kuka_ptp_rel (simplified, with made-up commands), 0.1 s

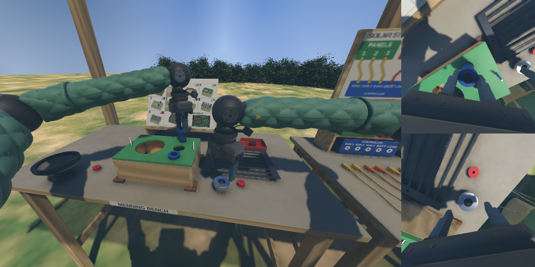R joints 105 38 -87 131 -73 92 -37, 521 -44 87, 0 0 -100, -76 -65 0, 73. L joints 107 42 -85 111 108 -100 22, 682 123 172, 0 0 -100, -76 -65 0, 42. Torso joints 455. Camera 154 7 397, 90 6 -42, 7 -100 0

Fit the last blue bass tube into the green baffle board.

L: PTP_REL {A1 -0.14, A2 0.03, A3 -0.05, A4 0.09, A5 -0.13, A6 0.10, A7 0.02}
L: GRIP(23.7)
